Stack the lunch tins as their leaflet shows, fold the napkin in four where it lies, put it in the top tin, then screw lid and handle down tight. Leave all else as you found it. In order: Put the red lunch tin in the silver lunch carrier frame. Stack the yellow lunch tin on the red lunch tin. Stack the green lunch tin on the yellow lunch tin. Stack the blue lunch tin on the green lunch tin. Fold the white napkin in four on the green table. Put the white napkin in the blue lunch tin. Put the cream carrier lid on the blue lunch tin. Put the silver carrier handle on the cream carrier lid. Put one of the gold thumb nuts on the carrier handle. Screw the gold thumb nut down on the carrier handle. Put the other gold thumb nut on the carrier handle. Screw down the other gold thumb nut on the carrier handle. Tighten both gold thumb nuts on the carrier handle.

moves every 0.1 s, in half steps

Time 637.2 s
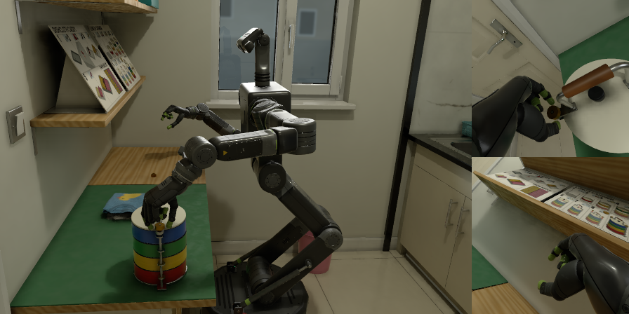C518 R419617730438557446457418462026t515518624i515575625m507543574r490540566l478539559e521649759 L455626485499600500593501537017t510475624i522430625m507456574r490458567l479461560e548574526

Lt484492500i514507500
Lt492491500i507508500
Lt501490500i499510499
Lt508488499i494511498
Lt509489498i494511497
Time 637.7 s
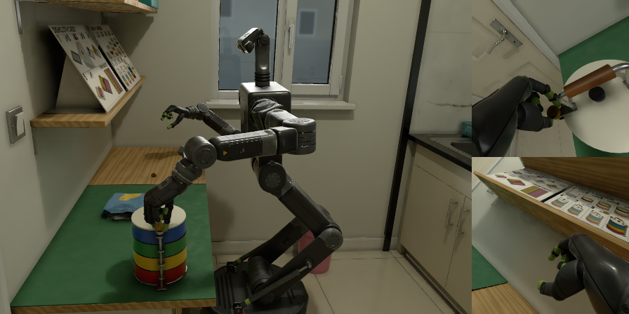C518 R419617730438557446457418462026t515518624i515575625m507543574r490540566l478539559e521649759 L455627485499600500593501537000t501463624i529442624m507456574r490458567l479461560e548574526

Lt509495499i496506498
Lt509496500i495505498
Lt510496499
Lt511495498i494505497
Lt512494498i493505497
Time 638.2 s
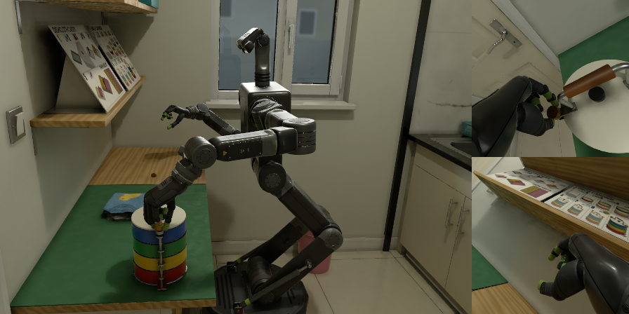C518 R419617730438557446457418462026t515518624i515575625m507543574r490540566l478539559e521649759 L455627485499600500593501537004t504467624i525439625m507456574r490458567l479461560e548574526

Lt513494498i493506497
Lt513492498i494507498
Lt512491497i496508498
hold
Lt505504500i498496500
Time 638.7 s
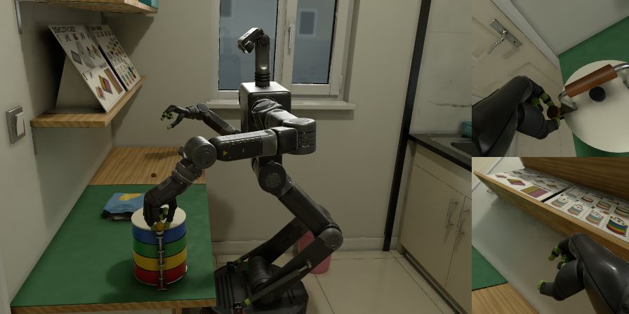C518 R419617730438557446457418462026t515518624i515575625m507543574r490540566l478539559e521649759 L455627485499600500593501537009t514470624i516436625m507456574r490458567l479461560e548574526

Lt503506500i498493500
Lt500505500i500494500
Lt492502500i506497500
Lt486497500i513502500
Lt483493500i515507500
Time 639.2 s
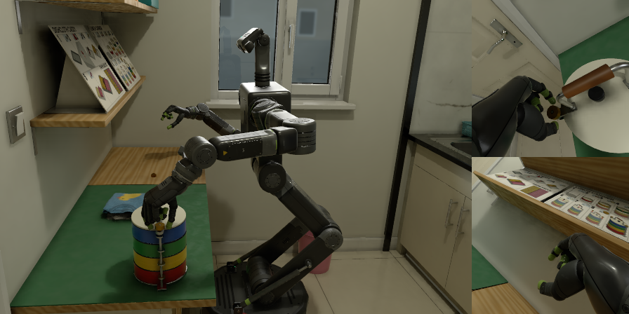C518 R419617730438557446457418462026t515518624i515575625m507543574r490540566l478539559e521649759 L455626485499600500593501537015t506474624i525431625m507456574r490458567l479461560e548574526

Lt489492500i511508500
Lt498491500i503509499
Lt506489499i496510498
Lt509488499i493511497
Lt509494500i495507498
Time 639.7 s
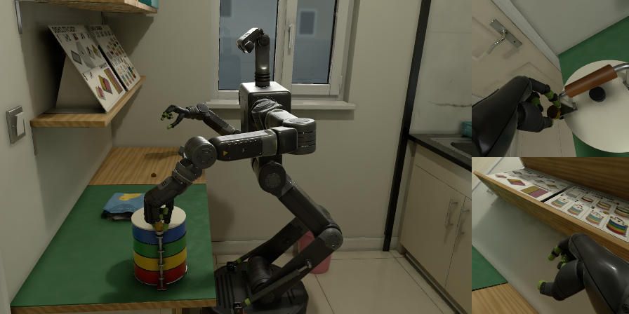C518 R419617730438557446457418462026t515518624i515575625m507543574r490540566l478539559e521649759 L455627485499600500593501537000t502463624i529442624m507456574r490458567l479461560e548574526

Li496505498
Lt510495499i495505498
Lt511495498i494505497
Lt512495497i493505497
Lt512494497i493506497
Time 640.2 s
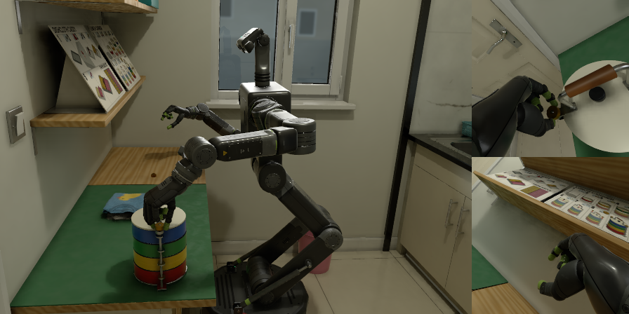C518 R419617730438557446457418462026t515518624i515575625m507543574r490540566l478539559e521649759 L455627485499600500593501537006t506468624i523438624m507456574r490458567l479461560e548574526

Lt513492497i494507497
Li495508498
Lt510490497i497508498
Lt505502500i497497500
Lt503505500i498494500
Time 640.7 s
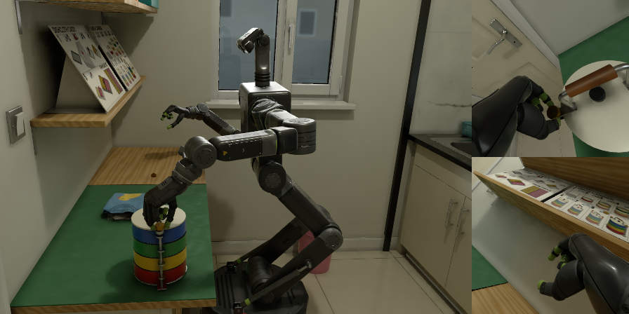C518 R419617730438557446457418462026t515518624i515575625m507543574r490540566l478539559e521649759 L455626485499600500593501537011t516472624i515435625m507456574r490458567l479461560e548574526

Lt501506500i499494500
Lt496504500i504496500
Lt488499500i511500500
Lt483494500i515505500
Lt485492500i513508500
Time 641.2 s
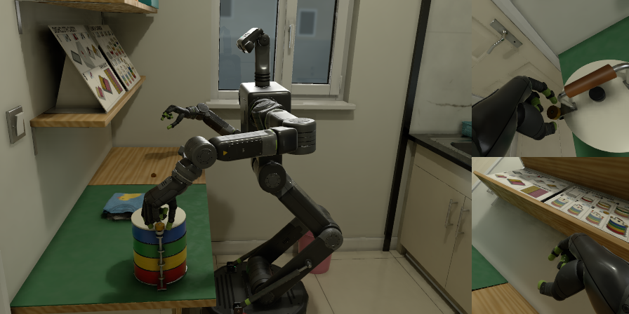C518 R419617730438557446457418462026t515518624i515575625m507543574r490540566l478539559e521649759 L455626485499600500593501537013t502473624i528433625m507456574r490458567l479461560e548574526

Lt494491500i506508500
Lt503490500i498510499
Lt509488499i493511497
Lt510493500
Lt509495499i496506498
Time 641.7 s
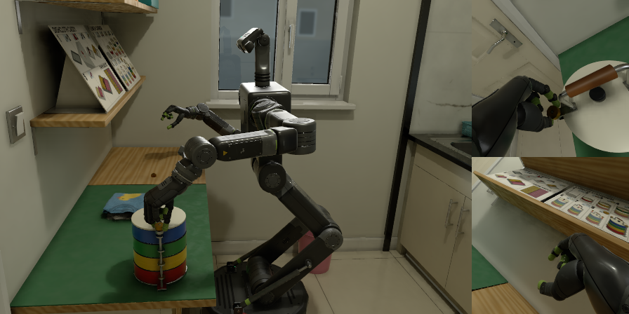C518 R419617730438557446457418462026t515518624i515575625m507543574r490540566l478539559e521649759 L455627485499600500593501537000t502464625i528442625m507456574r490458567l479461560e548574526

Lt509495499i496505498
Lt510495499i495505498
Lt511495498i493505497
Lt512494498i493505497
Lt513493497i494506497
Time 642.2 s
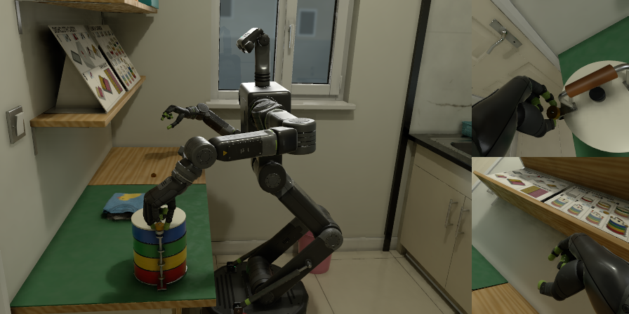C518 R419617730438557446457418462026t515518624i515575625m507543574r490540566l478539559e521649759 L455627485499600500593501537007t507469624i521437625m507456574r490458567l479461560e548574526

Lt512491497i495508497
Lt510490497
Lt505501500i496498500
Lt504504500i498495501
Lt502505500i498493501
